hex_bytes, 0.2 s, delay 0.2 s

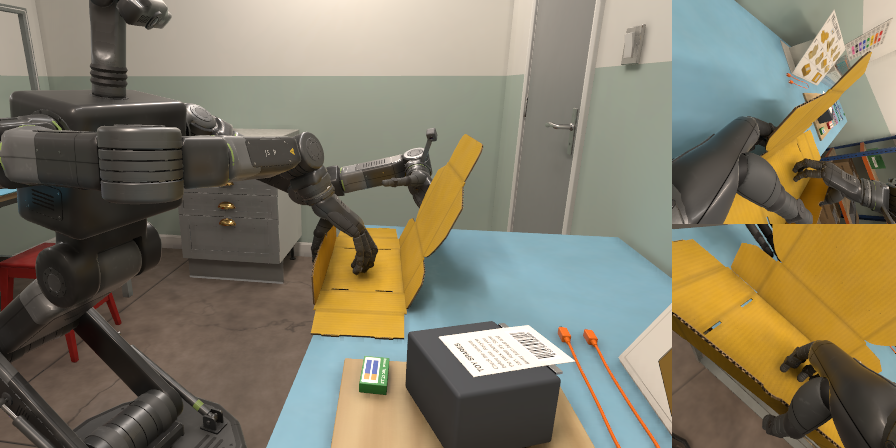R 2 331 853, -17 98 6, 98 17 4, 70, tips 16 7 125, 20 83 126, 5 100 123, -13 84 122, -27 85 109. L 157 240 1007, -68 5 -73, -69 -39 61, 96, tips 16 13 123, 21 -105 124, 4 -106 125, -13 -106 122, -27 -101 104. Base. Camera 356, 0 29 96, 100 0 0

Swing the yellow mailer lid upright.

8158357E980080E8346C68007F47FF80080080080080080080080080080080080080280480380080080000F8008008008008008008008008008008008008008008007DF76F83B
